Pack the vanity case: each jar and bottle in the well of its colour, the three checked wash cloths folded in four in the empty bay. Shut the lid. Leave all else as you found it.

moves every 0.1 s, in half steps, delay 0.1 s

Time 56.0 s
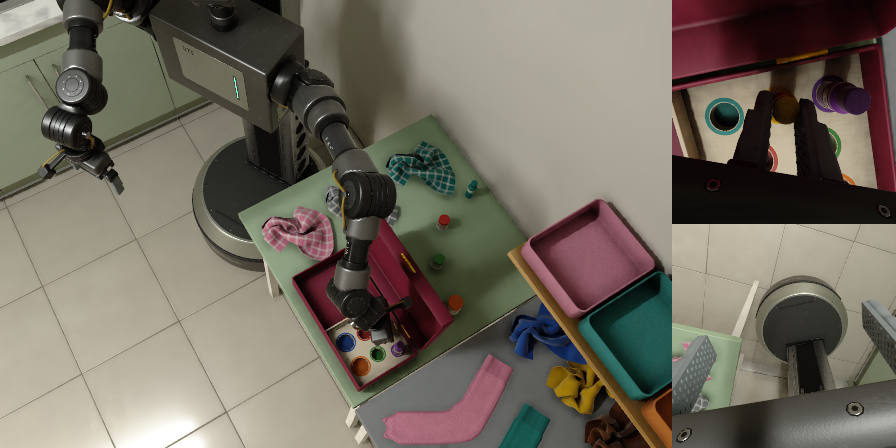C567 R380842421500600500415500552110e382772496 L555923354537593505513500401018e532819401

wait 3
L499498502500500500516
hold
hold
L500500500
hold
hold
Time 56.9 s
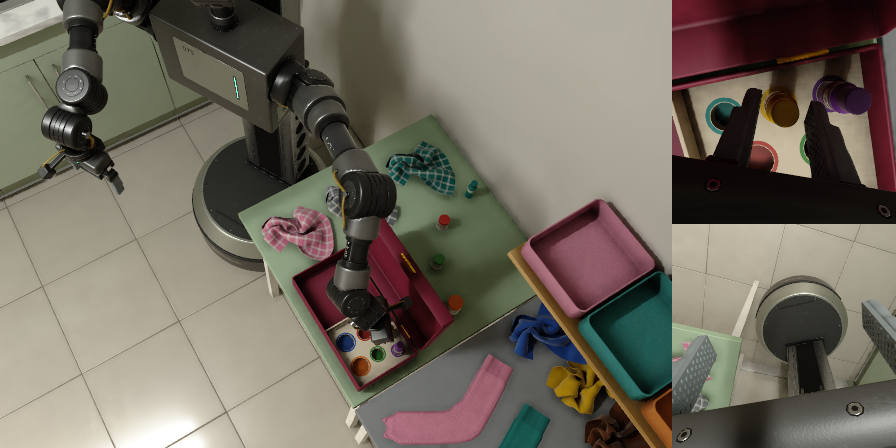C567 R380842421500600500415500552110e382772496 L555923354537593505513500401034e532819401

hold
hold
hold
hold
L497494501
L496488499
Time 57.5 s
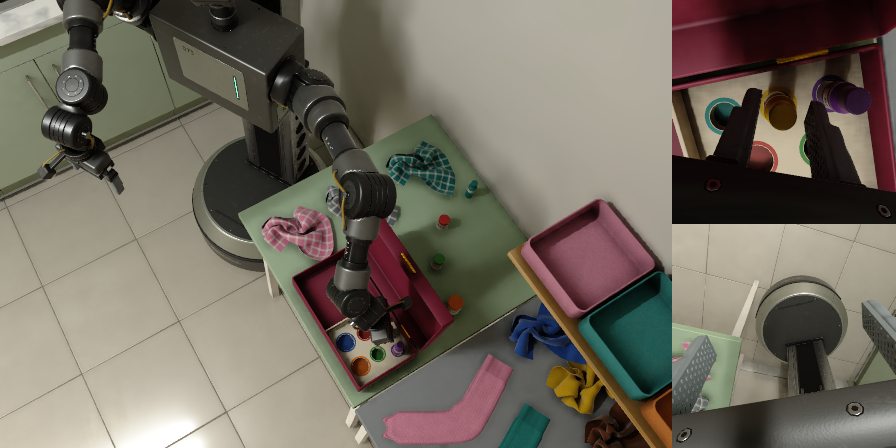C567 R380842421500600500415500552110e382772496 L555923354537593505513500401034e532819401

L493478500
L490470500e503484507
L486452503
L485438504500498500500
L485422507
